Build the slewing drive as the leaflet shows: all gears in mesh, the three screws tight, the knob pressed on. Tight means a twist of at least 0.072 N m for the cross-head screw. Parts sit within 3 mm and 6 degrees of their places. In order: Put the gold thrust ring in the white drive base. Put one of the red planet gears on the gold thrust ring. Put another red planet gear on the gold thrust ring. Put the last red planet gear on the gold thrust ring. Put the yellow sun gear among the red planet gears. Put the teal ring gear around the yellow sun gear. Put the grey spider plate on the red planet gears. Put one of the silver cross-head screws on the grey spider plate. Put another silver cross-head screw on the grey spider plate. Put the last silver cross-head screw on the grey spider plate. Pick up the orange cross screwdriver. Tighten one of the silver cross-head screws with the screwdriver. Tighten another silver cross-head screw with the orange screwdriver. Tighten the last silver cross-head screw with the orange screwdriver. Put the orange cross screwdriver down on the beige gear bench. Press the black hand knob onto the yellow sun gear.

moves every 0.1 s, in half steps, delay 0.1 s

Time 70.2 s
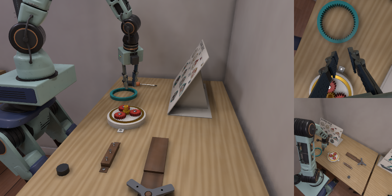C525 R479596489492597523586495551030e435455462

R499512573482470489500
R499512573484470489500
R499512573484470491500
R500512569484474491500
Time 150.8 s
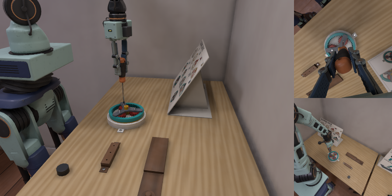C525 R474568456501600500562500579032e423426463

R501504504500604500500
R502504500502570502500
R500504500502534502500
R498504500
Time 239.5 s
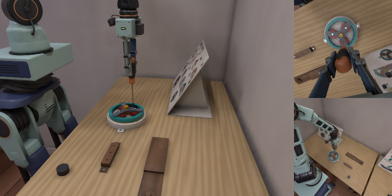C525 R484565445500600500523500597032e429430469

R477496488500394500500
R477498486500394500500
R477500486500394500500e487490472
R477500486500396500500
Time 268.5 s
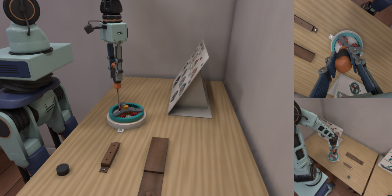C525 R472568439500600500450500586032e424426459

R501508504500608500500
R501508504500608500500
R501508504500608500500e509512541
R501508504500610500500
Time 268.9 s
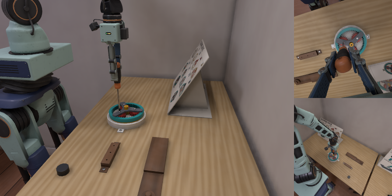C525 R471568440500600500528500596032e425427465

R503508506498610500500
R503508506498608500500
R504508501500608500500e512526555
R504508501500608500500
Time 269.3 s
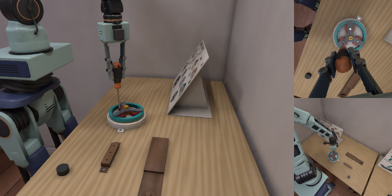C525 R471568441500600500589500545032e426430475

R505508503498608500500
R502508502498608500500
R504508501498610500500e517538558
R502508500498608500500
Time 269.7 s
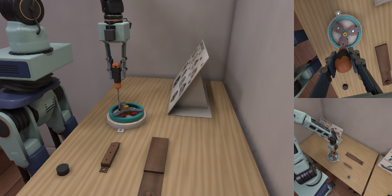C525 R472568442500600500594500466032e428436486

R502508500498606500500e517548558
R499508496500608500500
R501508496500608502500
R502508498498608502500
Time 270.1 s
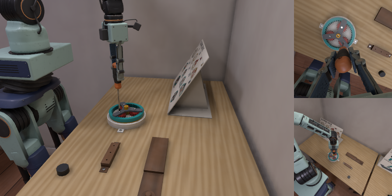C525 R473568442500600501540501409032e431445497

R500508498498608502500e513554548
R498506500498602500500
R498506502498570500500
R500506500500532502500
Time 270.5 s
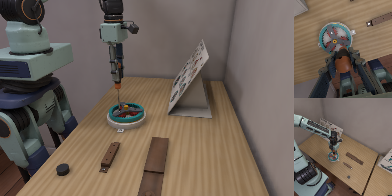C525 R473568441500600500467500406032e433454506

R500506500500510502500
R498506502500504500500
R496506503
hold
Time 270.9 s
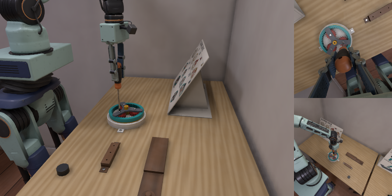C525 R473568441500600500459500409032e434456507

hold
R500502500
R498498502
R498494502
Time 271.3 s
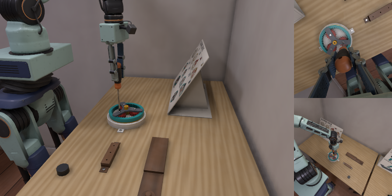C525 R473568441500600500459500409032e433456507

R500492502500492502500
R502494500502454502500
R502498500502414500500e493464471
R499500504500396498500
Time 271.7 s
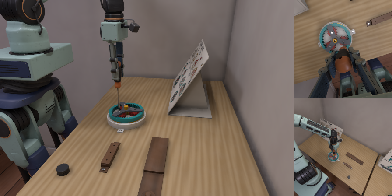C525 R473567441499600501482501402032e433454505

R497500505500392498500
R499498504500390500500
R498498502500392500500e490458455
R498500502500392500500
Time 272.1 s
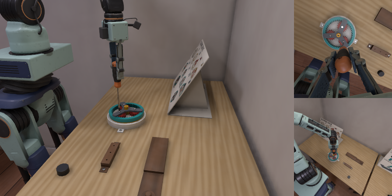C525 R472567442500600500560500420032e429444497

R498500502500392500500
R498500502500392500500
R496498503500390500500
R496498501500390500500
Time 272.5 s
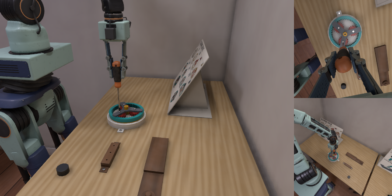C525 R471567442500600500600500490032e427435485

R496498499500392500500e491476449
R496500499500392500500
R496500499500392500500
R497500494502392500500
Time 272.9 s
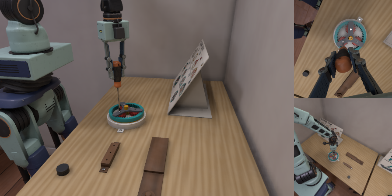C525 R471567441500600499574500567032e424429474

R497500496500392500500e495490462
R497500496500392500500
R499498496500390500500
R501498494500392500500
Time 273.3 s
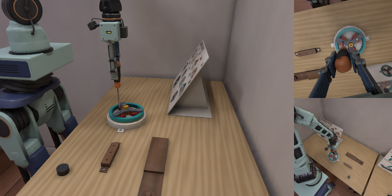C525 R471567440501600500501500600032e423426464

R501500496500392500500
R502500498500392500500
R504500497500392500500e499498484
R506500497500392500500
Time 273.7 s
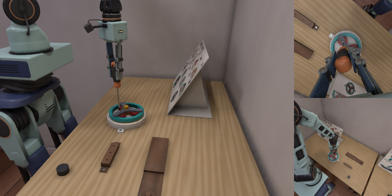C525 R472567439500600501427500568032e422425457

R504500499500392500500
R502500500500392498500
R502500500500392498500
R504500501500392500500
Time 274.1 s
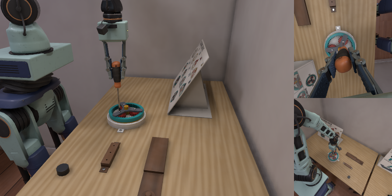C525 R473567440500600500400500492032e422425453

R504500501500390500500
R502500502500392500500e503500491
R503498504500398500500
R503498504500430500500
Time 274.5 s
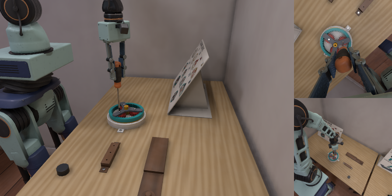C525 R473567441500600500438500421032e423425450

R500500500500468500500
hold
R498500500500498500500
hold
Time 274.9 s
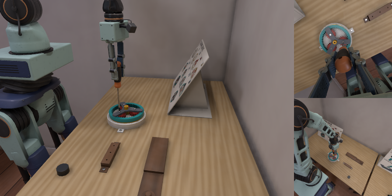C525 R473567441500600500459500409032e423425449

hold
R502502500
R502506500
R502508500
R500508500500502500500
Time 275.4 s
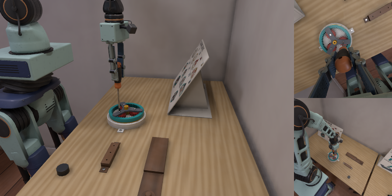C525 R474568441500600500459500409032e424425449

R498506500500516500500
R498508500500534500500
R498508498500564500500
R495508497502594500500
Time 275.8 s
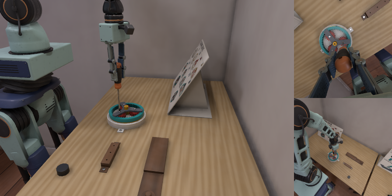C525 R474568441500600500443500418032e424425450

R496508499500606500500
R496508501500606500500
R498508500500608502500
R494508499502610500500
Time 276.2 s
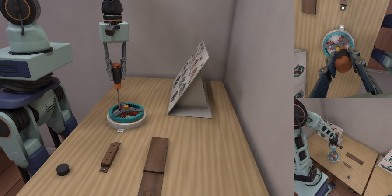C525 R473568440500600500402500482032e424425452

R496508503500610500500
R496508503500608500500
R501508504500608502500
R499508504500608500500
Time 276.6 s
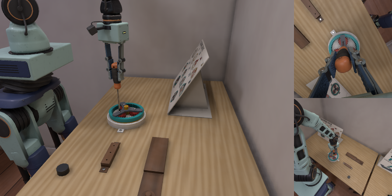C525 R472568439500600500420500560032e424425456

R499508504500608500500e506508531
R499508504500608500500
R499508504500608500500
R501508504500608500500
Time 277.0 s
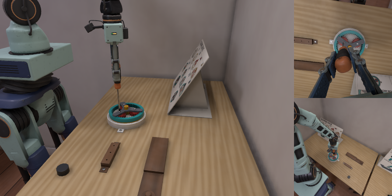C525 R471568440500600500488500599032e424427461

R501508504500608500500e509512541
R501508504500608500500
R503508506498608500500
R503508504500610500500
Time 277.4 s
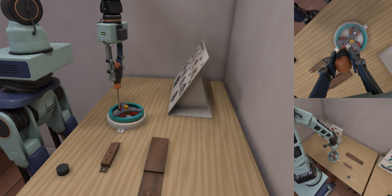C525 R471568440500600500564500577032e425428469

R504508501500608500500e514522552
R504508501500608500500
R505508503498608500500
R502508502498608500500
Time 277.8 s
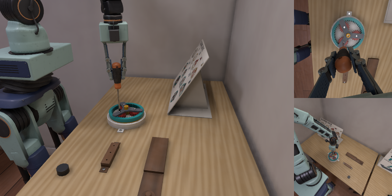C525 R471568441500600500600500506032e427432479

R504508501498608500500e515540560
R504506501498610500500
R502506500498608500500
R501506496500608500500e518546554
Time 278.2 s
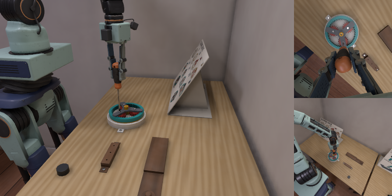C525 R472568442500600500573500432032e429440491

R499506496500608500500
R502506500498608502500
R502506498498608502500
R499506496500602502500
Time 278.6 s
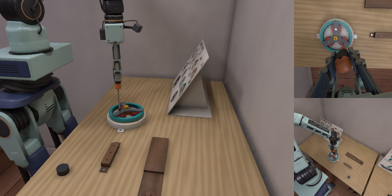C525 R473568442500600500501500400032e432449501

R498506498500570500500
R498506502498532500500e504522520
R499506504498512500500
hold
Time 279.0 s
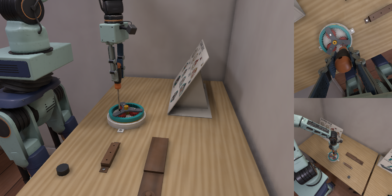C525 R473568441500600500460500408032e434455506

hold
R500502500
R500498500
R500494500
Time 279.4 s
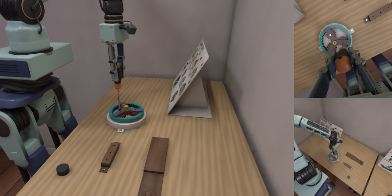C525 R473568441500600500459500409032e434455507

R502490500500492502500
R502494502500454502500
R501498504500414500500
R498500502502394498500e483456462
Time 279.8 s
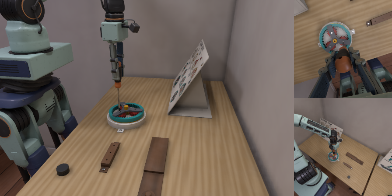C525 R474567441499600500482500402032e433453505

R498500502502392500500
R499500504500392500500
R501498504500390500500
R499498504500390500500
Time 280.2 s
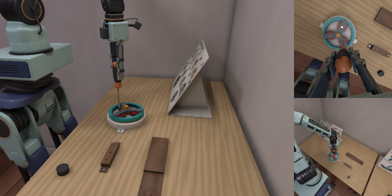C525 R472567442499600500560501420032e430444496

R496500503500392500500
R494500503500392500500e488464445
R496500499502390500500
R496500499502390500500e490472447
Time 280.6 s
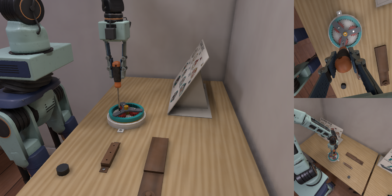C525 R471567442500600499599500490032e426435484

R496500501500392500500
R496498499500390500500
R498498498500392500500
R498500498500392500500
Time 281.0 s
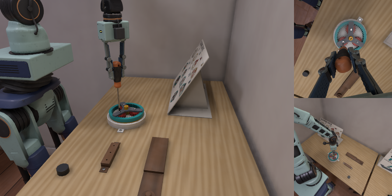C525 R471567441500600500574500567032e424429472

R497500496500392500500e496488464
R497500496500392500500
R499500496500392500500
R499498496500392500500
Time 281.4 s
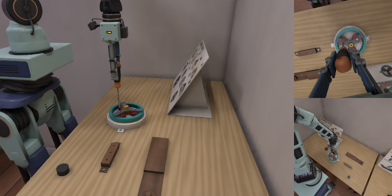C525 R471567440500600500500500600032e423426464

R501498496500392500500
R501500496500392500500e502498479
R504500497500392500500
R504500499500392500500
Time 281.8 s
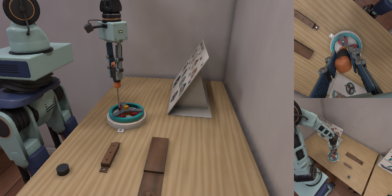C525 R472567439500600500427500568032e423425457

R504500497500392500500
R504500499500392500500
R504498501500392500500
R504498501500392500500e500500488
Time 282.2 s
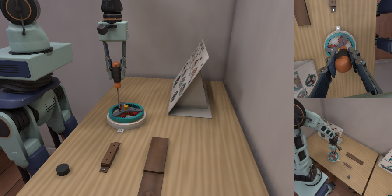C525 R473567440500600500400500492032e423425453

R504500499502390500500
R502500500502390500500
R503500504500398500500
R502500502500432500500
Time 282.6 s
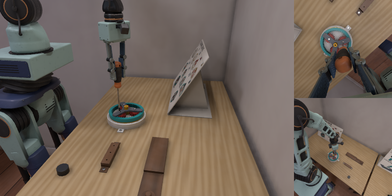C525 R474567441500600501438500421032e423425449

R500500502500468500500
hold
R500500500500498500500
hold
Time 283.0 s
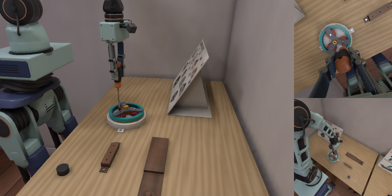C525 R473567441499600500458500409032e423425448

R500500500500500500500
hold
R500502500
R502506498
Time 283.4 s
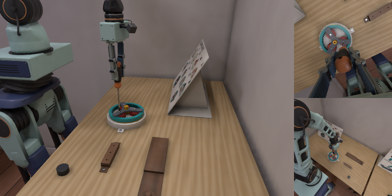C525 R474567441500600500459500409032e423425448

R502508498
R500506500500502500500
R500506500500514500500
R498508500500534500500
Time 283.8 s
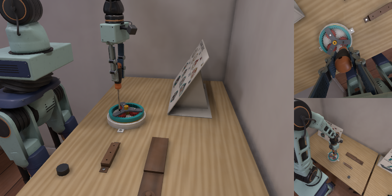C525 R474568441499600501457500410032e424425448

R498508498500566500500
R496508499500594500500
R496508499500606500500
R494508499500606500500
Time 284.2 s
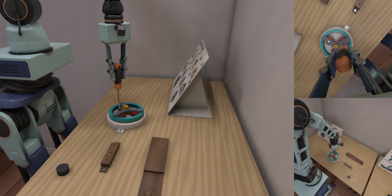C525 R474568440500600501416500446032e424425450

R494508501500608500500
R494508501500608500500
R494508503500608500500
R498508502500608502500e507506527
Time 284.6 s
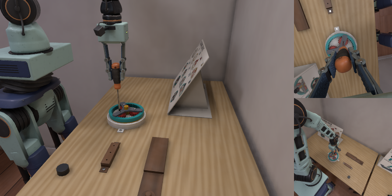C525 R473568439501600501403501523032e424425453

R499508504500608502500
R497508505500610500500
R499508504500610500500
R499508504500608500500
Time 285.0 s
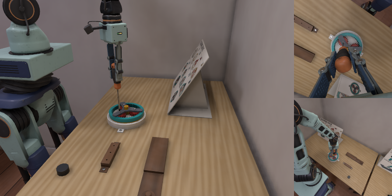C525 R471568439500600500450500587032e424426458

R499508504500608500500e508508535
R501508504500610500500
R501508504500610500500
R501508504500608500500
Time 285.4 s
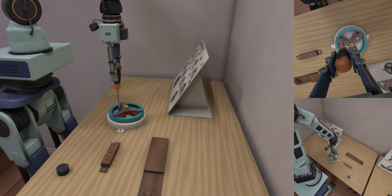C525 R471568440500600500528500596032e425427464

R503508504500610500500e511516547
R502508502500610500500
R505508505498610500500
R505508503498610500500
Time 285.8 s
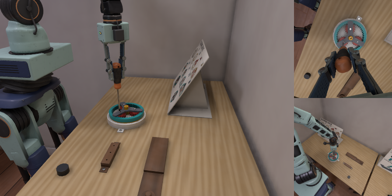C525 R471568441500600500589500547032e426430472

R505508503498612500500e515530558
R504508499500612500500
R504508497500610500500e515538560
R504508499498610500500
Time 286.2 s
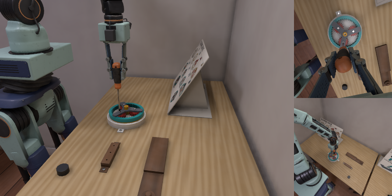C525 R472568442500600501595501468032e428435483

R502508500498612500500
R502508498498610500500
R500508498498610500500
R502508498498612502500
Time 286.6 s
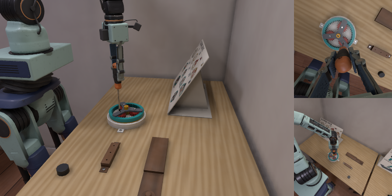C525 R473568442500600501543501410033e430443494

R499508496500616500500e519554549
R501508496500612500500
R497506496500578500500
R498506498500540500500
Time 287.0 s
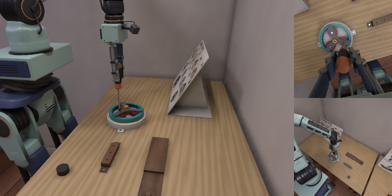C525 R474568441500600501470500405033e433452504

R498506498
hold
hold
R498504502498504500500
